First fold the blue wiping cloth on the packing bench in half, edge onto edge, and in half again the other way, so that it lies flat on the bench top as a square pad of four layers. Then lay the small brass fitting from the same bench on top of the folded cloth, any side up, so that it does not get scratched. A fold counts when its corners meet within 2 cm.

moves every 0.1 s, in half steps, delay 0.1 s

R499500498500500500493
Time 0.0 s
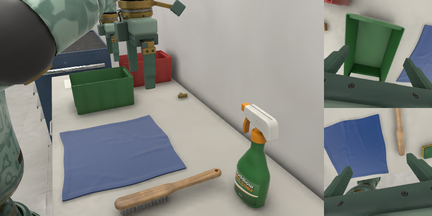C527 R488550382501600500536500407110e458515319 L450570493499600500536500407110e386532522

R504510500
R513526502500500500485 L497498499
R525548506
R536570506500500500483
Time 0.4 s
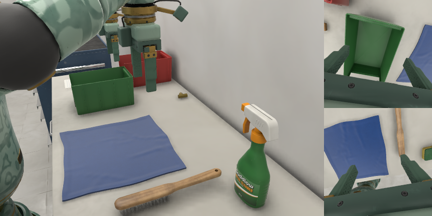C527 R491556382500600500536500407087e460519319 L450570493499600500536500407110e386531522

R544584507
R546590507500500500484
R545592508
R545590508502500499487
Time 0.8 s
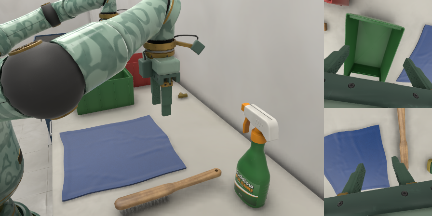C527 R499573383499600500536500407054e464527321 L450570493499600500536500407110e386531522

R542592508
R537594508
R526596505
R514594503
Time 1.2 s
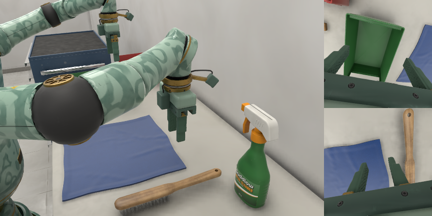C527 R508596385499600500536500407041e468543326 L450570493499600500536500407110e386531522

R504576502
R500550500
R499526498
R497510499
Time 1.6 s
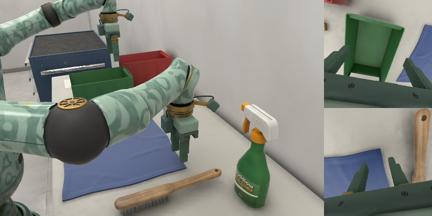C527 R509608385500600500536500407041e468549326 L450570493499600500536500407110e386531522

R498500501
hold
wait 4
R497498499
hold
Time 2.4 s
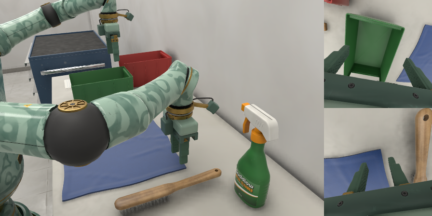C527 R509608385500600500536500407041e468549326 L450570493499600500536500407110e386531522

hold
R500502500
R502518499
R501536497
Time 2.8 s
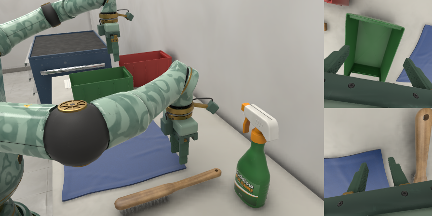C527 R509609385500600500536500407041e468549326 L450570493499600500536500407110e386531522

R501542497
R500538500
R498532501
R500522500
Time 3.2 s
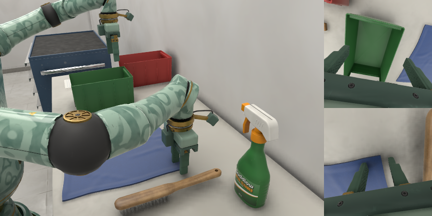C527 R509617385500600500536500407041e468554326 L450570493499600500536500407110e386531522

R499520498
hold
L504502500
hold
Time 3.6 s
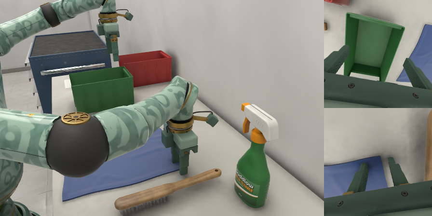C527 R509617385500600502536501407040e468555326 L450570493500600500536500407110e386532522

R499518498496502500492
R497512502
R498506501496500500490
R496504505 L502498499
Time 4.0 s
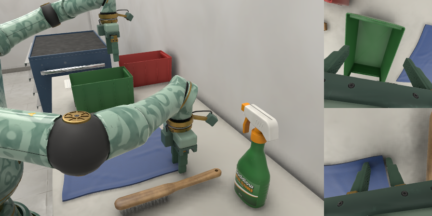C527 R509617386500600501536501407023e468554327 L450570493499600500536500407110e386532522

R496506505497500499490
R496506509
R496506509497500499493
R495506510498500501493
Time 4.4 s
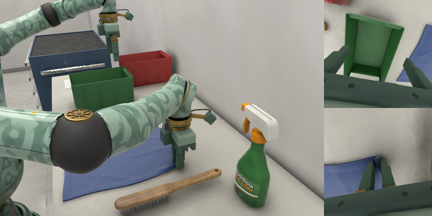C527 R508617388500600501536501407007e469554328 L450570493500600500536500407110e386531522

R495506508
R496506505500500500500
R498500504
R495480510
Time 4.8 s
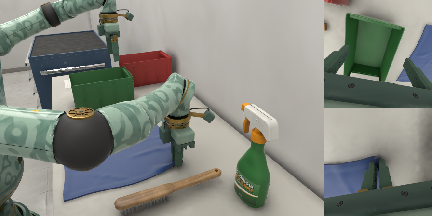C527 R508617389500600500536500407006e469554329 L450570493499600500536500407110e386531522

R492456521
R485432537
R480420552
R475424567
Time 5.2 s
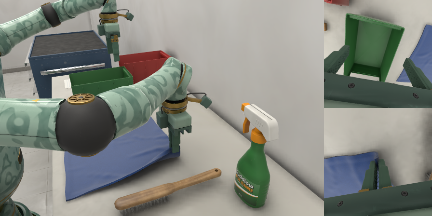C527 R506606395500600500536500407005e470549332 L450570493499600500536500407110e386531522

R472438575
R470450583
R466464588
R465480593
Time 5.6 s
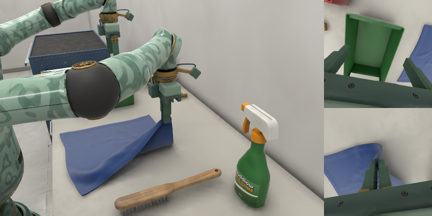C527 R499593415500600500536500407005e470540349 L450570493499600500536500407110e386531522

R464492596
R464508596
R467524592
R468542587
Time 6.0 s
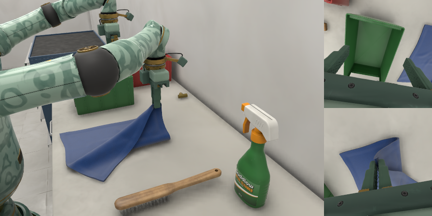C527 R492594435499600500536500407005e465540369 L450570493499600500536500407110e386531522

R471556580
R476570568
R479574555
R485564537
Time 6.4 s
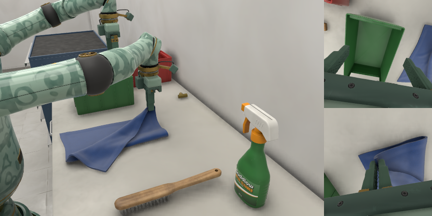C527 R487608451499600499536500407005e458549385 L450570493499600500536500407110e386531522

R492546521
R498524508
hold
hold
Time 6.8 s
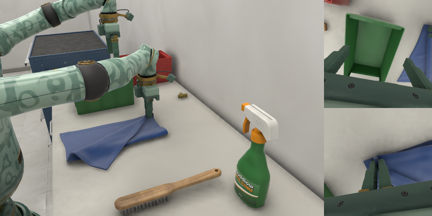C527 R486614454499600500536500407005e456553388 L450570493499600500536500407110e386531522

R500500500
hold
hold
R499500498500500500521
hold
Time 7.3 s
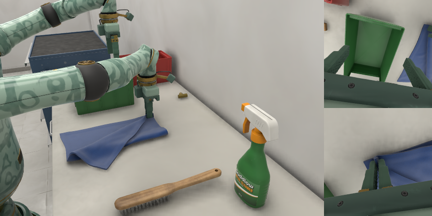C527 R486615454500600500536500407005e456553388 L450570493499600500536500407110e386531522

hold
hold
R500494500
R500474500
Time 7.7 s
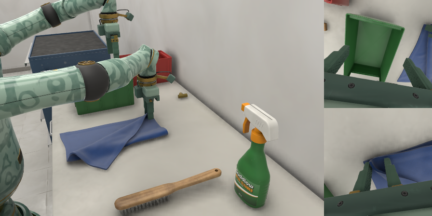C527 R486614454500600500536500407026e456553388 L450570493499600500536500407110e386531522

R496454498
R492442486500496500500
R489442469499492498503
R480458447500482500500
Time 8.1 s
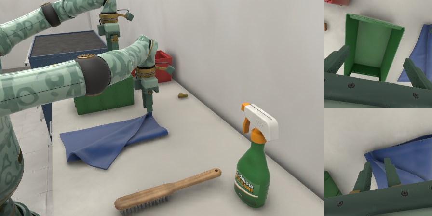C527 R484603451501600500539500408029e459547383 L450570493499600500536500407110e386531522

R470480427498472501500
R463492415498466501500
R459496408499464503504
R461498407499464503500
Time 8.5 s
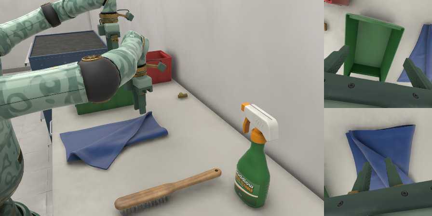C527 R478600436501600500556500417033e466545368 L450570493499600500536500407110e386531522

R461498404499464503503
R461500407497464502500
R461500407497464502500
R461498407498464501500
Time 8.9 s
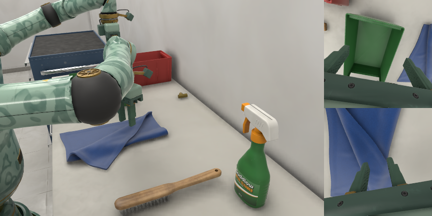C527 R469600414501600500578500437036e470545342 L450570493499600500536500407110e386531522

R460498405499464503505
R459500408498464504500
R462504413497466502500
R468514426498472501500
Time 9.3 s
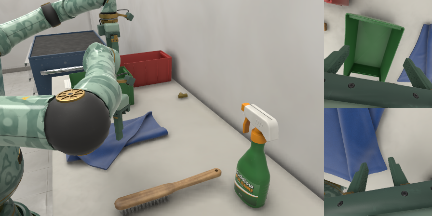C527 R461600395501600500592500460041e468546323 L450570493499600500536500407110e386531522

R475526443498480501500
R486536469498488501500
R494536490
R497522499
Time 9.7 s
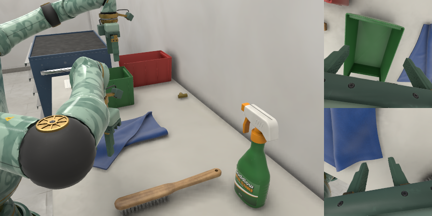C527 R457606387500600500595500469041e465550316 L450570493499600500536500407110e386531522

hold
hold
hold
R500516500
R501530502500498500500
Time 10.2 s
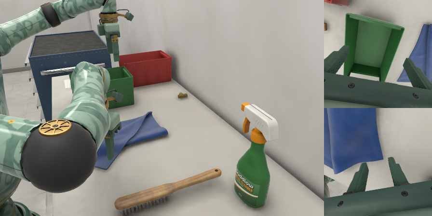C527 R457608388500600500595500469041e465553316 L450570493499600500536500407110e386531522

R501536502
R501536502500498500500
R501528502
R500518500502500499491
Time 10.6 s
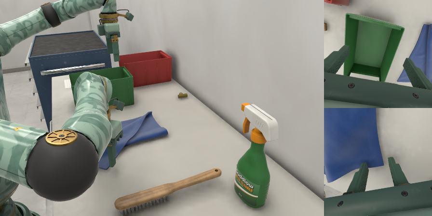C527 R458616388500600499595500470041e465558317 L450570493499600500536500407110e386531522

R496510500
R491506501500500500483
R489506502
R489506502500500500490
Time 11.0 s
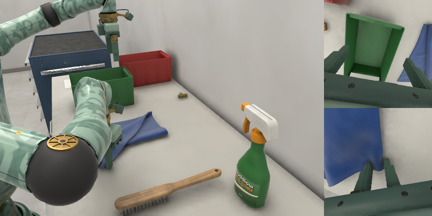C527 R457617388500600500595500470022e465558317 L450570493500600500536500407110e386531522

R488504503
R489506502499500498494
R489506502499500498494
R489504502
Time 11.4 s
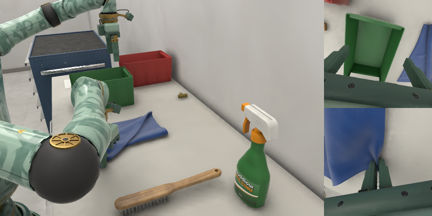C527 R455617389501600500595500470005e466558318 L450570493499600500536500407110e386531522

hold
R494500501
R491478505499504503490
R486454511498508504500
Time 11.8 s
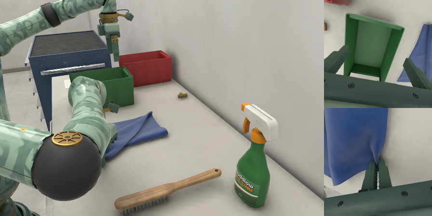C527 R453616390500600500595500470004e466557319 L450570493499600500536500407110e386531522

R476430522497516502500
R466418532495522503500
R456424540493528504500
R451434546494534506500
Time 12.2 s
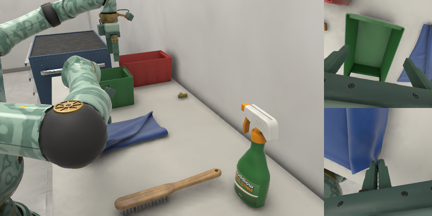C527 R449604394499600498592501460004e468546326 L450570493499600500536500407110e386531522

R446450551494536506500
R445464552494536506500e498456574
R446482551494536506500
R446494551496536505500
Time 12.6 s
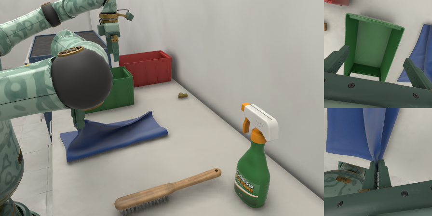C527 R438592405494600494579501438004e469533342 L450570493499600500536500407110e386531522

R446508551496536505500
R446520551496536505500
R447540552497536507500
R449556551497534507500e490536569
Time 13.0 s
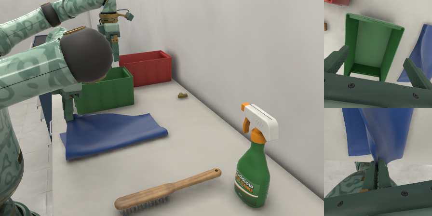C527 R425595417488599492556501417004e466530361 L450570493499600500536500407110e386531522

R454572544496530505500e494552560
R462578534498524504500
R474566523501516502500
R485546514501510502500
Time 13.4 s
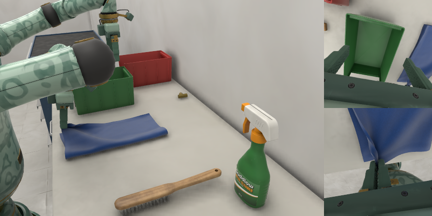C527 R416610426483598492539499408004e464540373 L450570493499600500536500407110e386531522

R494524506
R498508501
hold
hold
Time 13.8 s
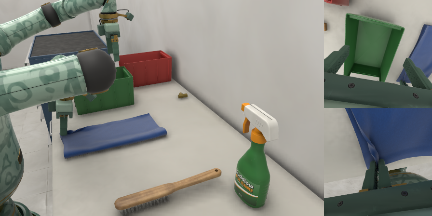C527 R415614428482598493536500407004e464542374 L450570493499600500536500407110e386531522

R499500498502500499522
hold
hold
hold
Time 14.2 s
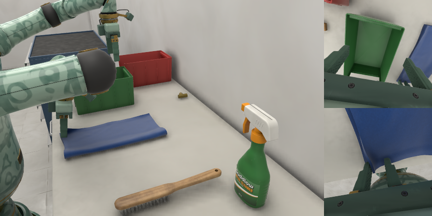C527 R415614427482598493536500407026e464542374 L450570493499600500536500407110e386531522

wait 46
R500494500
R500474500
R499456498
R500460496500490500500
R502476492502480499503
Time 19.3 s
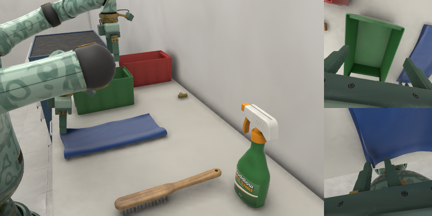C527 R415609427482598494536500407026e464539373 L450570493499600500536500407110e386531522

R504486491502470496500
R502490492502466496500
R502492492502464496500
R502494492503464498503
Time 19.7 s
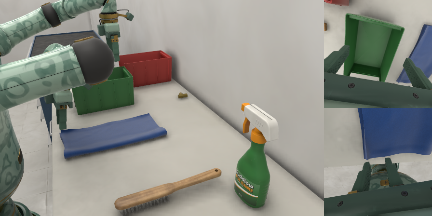C527 R416605426486599492554501416029e464536372 L450570493499600500536500407110e386531522

R503494489505464497500e502510496
R503494489504464495500e504512495
R502496492504464495500
R502498492503462498504
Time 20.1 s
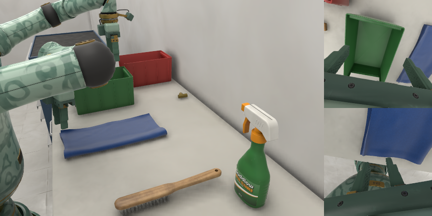C527 R417604424491599492577501436032e464539372 L450570493499600500536500407110e386531522

R504498491503464498500
R504498491504464495500
R501498490504464495500
R501500490502464496505
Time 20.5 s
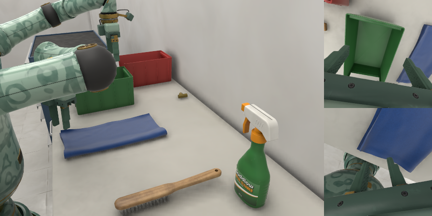C527 R418604422496600493590501457036e465540371 L450570493499600500536500407110e386531522

R504502491503464498500
R504504491503464498503
R501504490504464495500e505522492
R502504492504464495503
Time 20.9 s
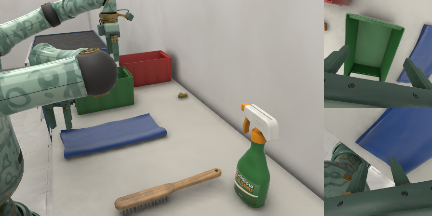C527 R418604420499600495599500483044e466542369 L450570493499600500536500407110e386531522

R502506492503464498500
R502506492503464498500
R502506492504464495500
R502504492504466495505
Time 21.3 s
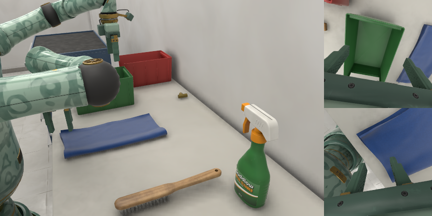C527 R419606418503600498599497511047e466547367 L450570493499600500536500407110e386531522

R502504492503468498500
R500504493503474498500
R501502497502486499500
R499500498
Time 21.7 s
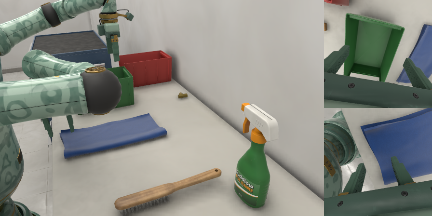C527 R420607417506600502594494535052e467550365 L450570493499600500536500407110e386531522

Re500508500
hold
hold
R504514502
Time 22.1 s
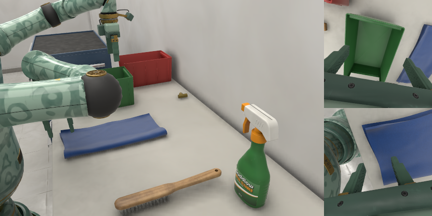C527 R420607417505600502593494535052e467551365 L450570493499600500536500407110e386531522

R506532506
R508540505
R508538505
R505530504
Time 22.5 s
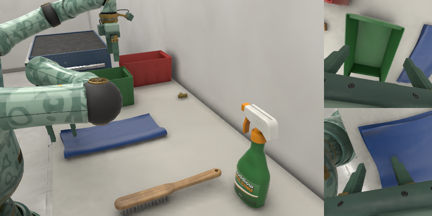C527 R421613418505600502593494535052e467556364 L450570493499600500536500407110e386531522

R501518502502500499490
R504508500500500500500
R507504500499500503490
R509504504498500504500
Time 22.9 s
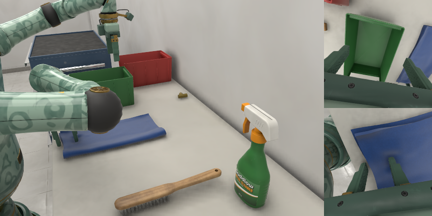C527 R422617418506600502593494535034e467560363 L450570493500600500536500407110e386531522

R509504504498500504490
R511504503498500504500
R510504501499502505490
R511504503
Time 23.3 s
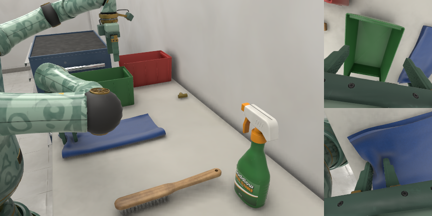C527 R424616419504600501594496535014e467560362 L450570493499600500536500407110e386531522

R509504504498500504493
R509504504498500504493e500516493
R508504502e500514493
R507504500499500503500
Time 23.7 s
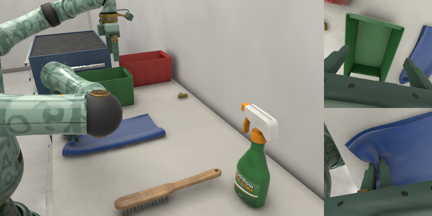C527 R426616420500600500594500535008e467562361 L450570493499600500536500407110e386531522

R505500501
R509482504500500500500
R517460506
R531440512
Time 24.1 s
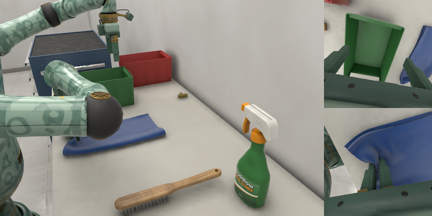C527 R428614420500600500594500535007e468558360 L450570493499600500536500407110e386531522

R543430517
R555430521
R562440526e501466497
R571452530e499480503
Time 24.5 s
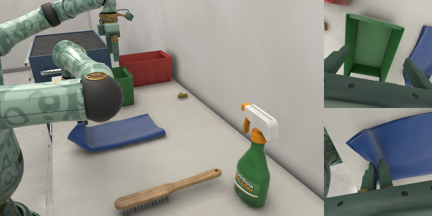C527 R438599424500600500594500535007e469548359 L450570493499600500536500407110e386531522

R578464533e498488508
R583480534e497498511
R581496533e496512516
R581516533
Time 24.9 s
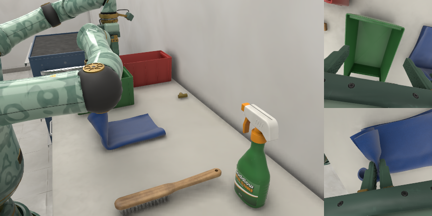C527 R456593431499600500594501535007e468548362 L450570493499600500536500407110e386531522

R577534531
R566552528
R552562520
R533556513
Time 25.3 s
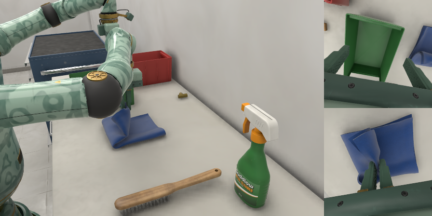C527 R471601437499600499594502535007e466556367 L450570493499600500536500407110e386531522

R519540508
R508520505
R501508502
hold
